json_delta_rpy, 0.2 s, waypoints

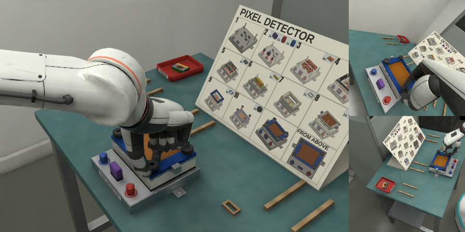R 455 -123 96, 0 1 -100, 97 24 0, 9, tips 21 45 176, 23 89 178, 9 63 90, -14 59 80, -31 59 72. Base. Camera 68 -517 611, 61 52 -59, 64 -77 -2

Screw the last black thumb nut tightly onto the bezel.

{"arm": {"position": {"x": -0.7, "y": -0.2, "z": 0.4}, "rotation": {"roll": -0.3, "pitch": -0.6, "yaw": -23.4}, "grip": 0.00, "thumb": {"thumb_x": 2.1, "thumb_y": 6.3, "thumb_z": -1.7}, "index": {"index_x": 1.2, "index_y": -11.0, "index_z": -3.1}, "middle": {"middle_x": -0.1, "middle_y": 0.3, "middle_z": -0.3}, "ring": {"ring_x": -0.4, "ring_y": 1.5, "ring_z": -0.7}, "little": {"little_x": 0.7, "little_y": -0.5, "little_z": 0.3}}, "base": {"forward": 0.1, "left": 0.1, "turn_left": 0.0}}
